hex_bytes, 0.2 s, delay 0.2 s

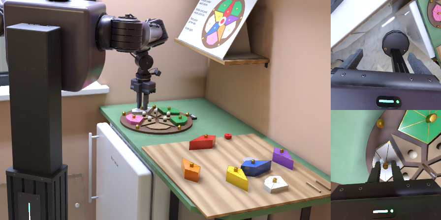R -68 713 2165, 0 100 0, 77 0 -64, 25. L -460 340 2002, 0 100 0, 96 0 -27, 110. Base. Camera 755, 2 32 95, 100 -5 0

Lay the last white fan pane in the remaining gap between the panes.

7D587F6F87FE800852C78800800800800800800000800800800
